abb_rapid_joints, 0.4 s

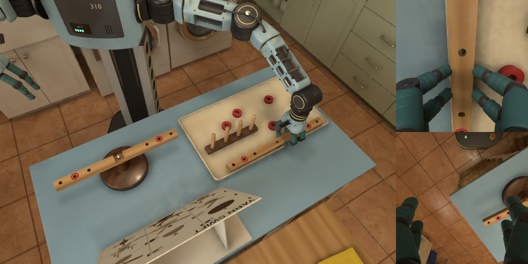R joints 93 43 -64 109 -78 115 160, 411 -156 1106, 0 0 -100, 0 100 0, 112, tips 19 -66 131, 19 66 131, -19 66 131, -19 -66 131. L joints 78 85 -104 51 106 -69 -4, 340 700 833, 0 0 -100, -85 -53 0, 23, tips 19 20 130, 19 -20 131, -19 -20 131, -19 20 131. Torso joints 683. Base. Camera 904 401 1689, -55 -3 -83, -6 100 1
T_ROB_R: MoveAbsJ [92.8,43.0,-64.5,109.4,-78.1,115.0,159.5], vmax, fine, tool0;
T_ROB_R: g_MoveTo 111.7;
T_ROB_R: Set_thumb [18.6,-65.9,131.2];
T_ROB_R: Set_index [18.6,65.7,131.2];
T_ROB_R: Set_middle [-18.6,65.7,131.2];
T_ROB_R: Set_ring [-18.6,-65.7,131.2];
T_ROB_L: MoveAbsJ [78.1,84.6,-103.5,51.1,105.7,-69.4,-3.9], vmax, fine, tool0;
T_ROB_L: g_MoveTo 23.4;
T_ROB_L: Set_thumb [18.6,19.8,130.2];
T_ROB_L: Set_index [18.6,-19.8,130.8];
T_ROB_L: Set_middle [-18.6,-19.7,130.9];
T_ROB_L: Set_ring [-18.6,19.9,130.9];
Set_torso [682.6];
Set_base [0.0,0.0,0.0];

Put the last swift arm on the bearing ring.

T_ROB_R: MoveAbsJ [92.8,43.0,-64.5,109.5,-78.1,115.0,159.5], vmax, fine, tool0;
T_ROB_L: MoveAbsJ [80.0,86.0,-102.0,52.6,103.3,-71.9,-3.1], vmax, fine, tool0;
T_ROB_L: g_MoveTo 8.4;
T_ROB_L: Set_thumb [18.6,-2.1,120.7];
T_ROB_L: Set_index [18.6,14.1,112.8];
T_ROB_L: Set_middle [-18.6,14.3,112.4];
T_ROB_L: Set_ring [-18.6,-14.1,113.0];
Set_base [0.0,-0.2,0.0];
